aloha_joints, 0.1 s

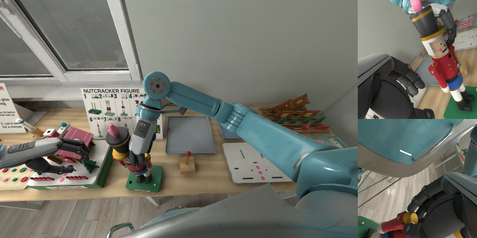R joints 64 12 -59 104 98 -92 -61, 304 35 259, 4 13 -99, -81 58 5, 18, tips 15 29 124, 24 62 125, 6 62 125. L joints 7 51 10 125 100 -82 -23, 335 238 263, -9 -34 -93, -49 83 -26, 36, tips 15 -22 124, 24 -72 125, 6 -72 126. Torso joints 418. Base. Head -16 48. Camera 111 -22 623, 64 -18 -74, -28 -96 0
[0.120, 0.884, 0.166, 2.175, 1.737, -1.428, -0.408, 0.37, 0.015, -0.022, 0.124, 0.024, -0.072, 0.125, 0.006, -0.072, 0.126, 1.114, 0.216, -1.038, 1.807, 1.708, -1.610, -1.057, 0.18, 0.015, 0.029, 0.124, 0.024, 0.062, 0.125, 0.006, 0.062, 0.125, 0.418, 0.000, 0.000, 0.000, -0.279, 0.839]

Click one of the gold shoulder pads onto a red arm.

[0.120, 0.884, 0.166, 2.175, 1.737, -1.428, -0.408, 0.37, 0.015, -0.022, 0.124, 0.024, -0.073, 0.125, 0.006, -0.072, 0.126, 1.118, 0.215, -1.034, 1.808, 1.712, -1.613, -1.054, 0.04, 0.014, 0.035, 0.123, 0.023, 0.059, 0.125, 0.006, 0.060, 0.124, 0.418, 0.000, 0.000, 0.000, -0.278, 0.839]
